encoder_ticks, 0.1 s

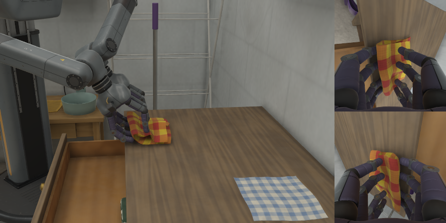R joints 59 40 -81 71 -97 39 -20, 750 -92 819, 40 39 -83, -59 -58 -56, 40, tips 22 -27 176, 22 32 175, -22 33 176, -22 -26 176. L joints 84 2 -118 65 -116 77 120, 667 -9 819, 40 40 -83, 59 59 56, 41, tips 22 28 176, 22 -33 175, -22 -33 175, -22 25 175. Torso joints 704. Camera 1467 -866 1314, -57 73 -38, 79 62 1
2721,2507,1122,2852,943,2489,1825,40,22,-27,176,22,32,175,-22,33,176,-22,-26,176,3007,2069,709,2786,725,2919,3411,41,22,28,176,22,-33,175,-22,-33,175,-22,25,175,704

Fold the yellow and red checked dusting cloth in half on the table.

2756,2488,1103,2836,933,2577,1849,63,22,-40,176,22,39,176,-22,39,177,-22,-41,176,3001,2105,744,2794,773,2894,3362,60,22,39,176,22,-39,176,-22,-39,176,-22,40,175,704
